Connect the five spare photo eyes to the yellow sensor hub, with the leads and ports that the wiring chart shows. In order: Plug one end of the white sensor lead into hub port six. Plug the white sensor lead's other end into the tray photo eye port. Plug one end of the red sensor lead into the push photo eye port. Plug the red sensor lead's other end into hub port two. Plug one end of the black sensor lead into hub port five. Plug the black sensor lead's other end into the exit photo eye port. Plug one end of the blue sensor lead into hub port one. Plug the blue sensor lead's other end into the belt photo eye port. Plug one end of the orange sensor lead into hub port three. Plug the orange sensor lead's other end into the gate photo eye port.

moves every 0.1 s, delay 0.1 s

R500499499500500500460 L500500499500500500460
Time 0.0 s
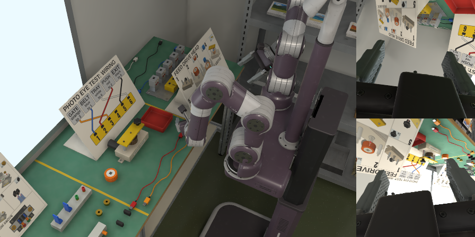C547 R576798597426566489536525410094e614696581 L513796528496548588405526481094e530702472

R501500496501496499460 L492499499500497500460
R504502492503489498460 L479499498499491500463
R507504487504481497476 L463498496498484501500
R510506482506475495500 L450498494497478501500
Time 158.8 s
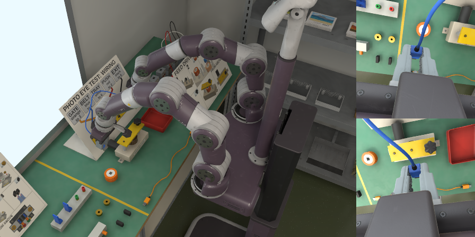C547 R455797544476597511545501589017e530710533 L428796490477597512547500589017e493702460

L502500501
hold
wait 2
B500498500
B500492500
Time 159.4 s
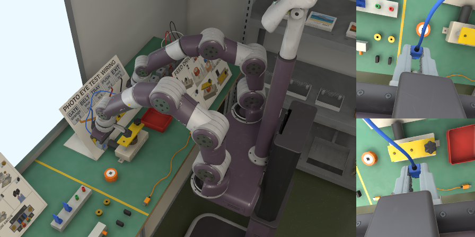C547 R455797544476597511545501589017e530710533 L428797491477597512547500589017e493702460

B500483500
R503499502500500500500 B500473500
R503499504 B500463499
B500455499
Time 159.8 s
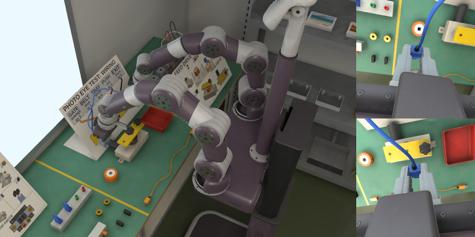C547 R457797549477597512545500589017e533710539 L430797496478597512546499589017e497702466

B499449499
B499443500
B500437499
R502499500 B500433499
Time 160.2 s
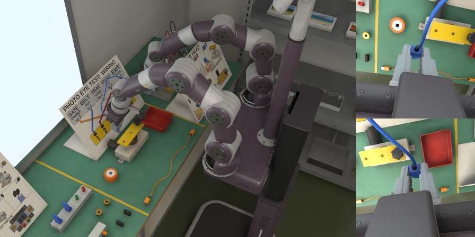C547 R468797569477597512545500589017e543710557 L441797515478597512547500588017e506702485

B500430499
B500429499
B500429499
B499430499
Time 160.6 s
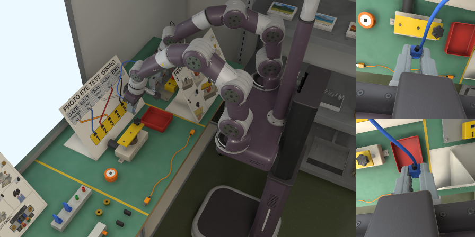C547 R481797596477597512546500589017e556710583 L454797542477597512547500588017e520702511

B499432499
B500437499
B500441500
B500447500
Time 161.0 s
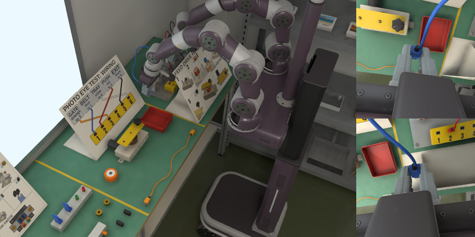C547 R495796621477597512546500589017e570710609 L468797568477597512547500588017e533702537

B500454499
B500463499
B499471500
L500499497501499500500 B500480500
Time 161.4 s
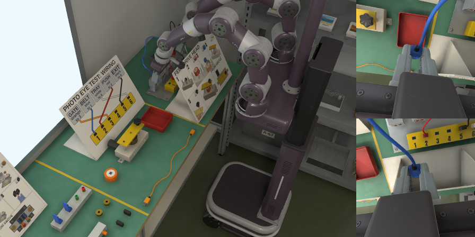C547 R505797640477597511546501589017e579710627 L477797586477597512547500588017e542702555

B500490500
hold
hold
hold
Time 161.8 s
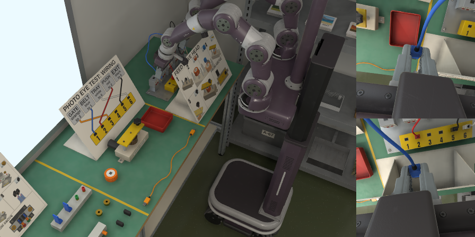C547 R507797644477597512546500589017e582710631 L480797591477597512547500588017e545702559

hold
L502499501
hold
hold
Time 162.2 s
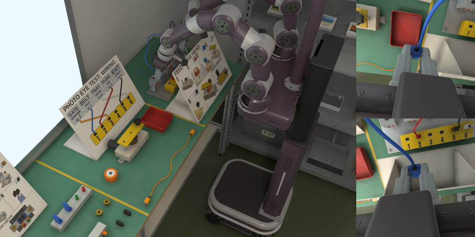C547 R507797644477597512546500589017e582710631 L479797590477597512547500588017e545702559

hold
R491503501
R479508503501500501500
R466514506501500503500
